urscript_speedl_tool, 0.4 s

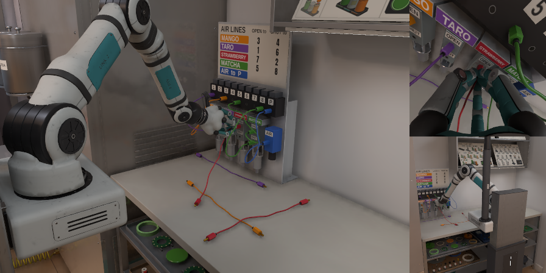R 99 402 1314, 72 40 56, 48 30 -83, 5, tips 0 -12 149, 10 -3 147, 3 7 146, -8 9 148, -10 -4 147. Base. Camera 594, 0 32 95, 100 0 0

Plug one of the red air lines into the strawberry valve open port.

speedl(in_tool([0.008, -0.001, 0.013, 0.00, -0.02, 0.01]), a=5)
rq_move(255)
set_thumb([0.000, 0.000, 0.000])
set_index([0.000, 0.000, 0.000])
set_middle([-0.007, -0.021, -0.011])
set_ring([0.006, -0.008, -0.008])
set_little([0.021, 0.013, -0.019])
set_base([0.000, 0.000, 0.000])
